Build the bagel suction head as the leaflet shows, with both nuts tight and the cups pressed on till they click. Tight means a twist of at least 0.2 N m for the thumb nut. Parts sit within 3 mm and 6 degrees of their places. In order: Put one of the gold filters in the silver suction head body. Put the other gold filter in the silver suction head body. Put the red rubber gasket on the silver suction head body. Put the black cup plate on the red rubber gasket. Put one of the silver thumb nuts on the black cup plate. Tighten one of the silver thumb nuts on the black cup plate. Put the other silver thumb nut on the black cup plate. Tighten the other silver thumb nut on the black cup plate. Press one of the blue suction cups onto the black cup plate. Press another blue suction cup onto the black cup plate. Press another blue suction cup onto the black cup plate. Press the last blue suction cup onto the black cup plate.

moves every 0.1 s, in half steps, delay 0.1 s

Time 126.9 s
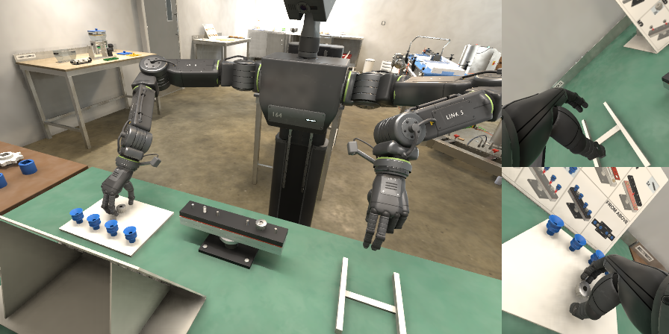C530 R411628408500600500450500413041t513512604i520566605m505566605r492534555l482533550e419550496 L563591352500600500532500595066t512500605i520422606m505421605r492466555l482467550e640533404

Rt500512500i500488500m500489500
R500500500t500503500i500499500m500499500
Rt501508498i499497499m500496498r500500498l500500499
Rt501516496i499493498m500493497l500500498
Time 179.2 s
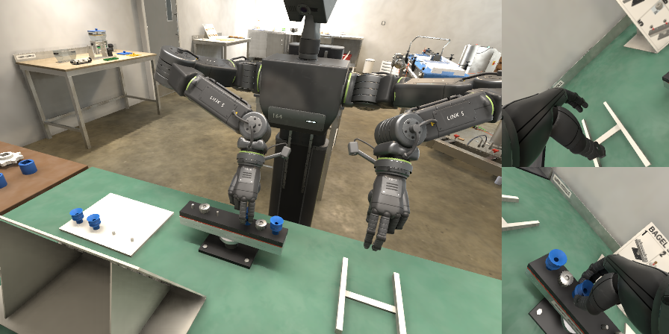C530 R503603375499600502481501402017t513524604i519553605m505555605r492536546l482535542e450535442 L563591352500600500532500595066t512500605i520422606m505421605r492466555l482467550e640534404

hold
Rt500516495i499494498m500491496
R497504503t500518494i499492498m500489496
Rt500520492i499491497m500488495
Ri499492497
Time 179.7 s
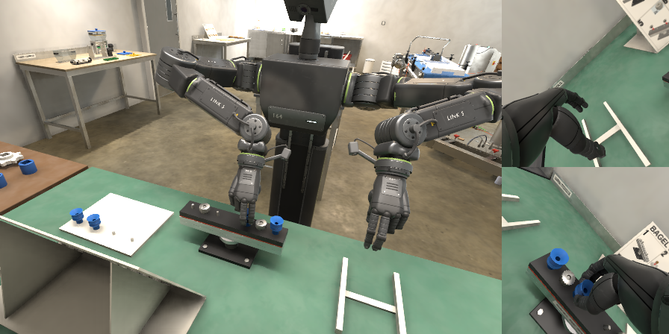C530 R503604375499600501481501402017t513524604i520553605m505556605r492536546l482535542e450536441 L563591352500600500532500595066t512500605i520422606m505421605r492466555l482467550e640534404

Rt500515495i499494498m500491497
Rt500505499i500498500m500497499
Rt500499500i500501500m500501500
R497502503t500499500i500501500m500501500
R498500504t500498500i499502500m500502500
R498496504t500498500i499502500m500502500
R499492506t499494500i500507500m500505500r500499501l500499501
R498482506t499489500i500514500m500510500r500499504l500499504
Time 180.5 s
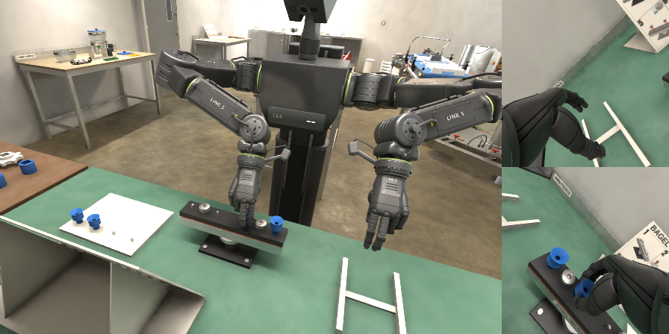C530 R503605375499600502481501402023t514522604i519556605m505558605r492536546l482535542e450536442 L563592352500600500532500595066t512500605i520422606m505421605r492466555l482467550e640534404

R493468506i500512500r500499505l500498504
R472452505i500506500r500500505l500498505e482472521
R446444509t500498500r500499504l500499504e468468539
R416450514500502500500r500499504e451476553
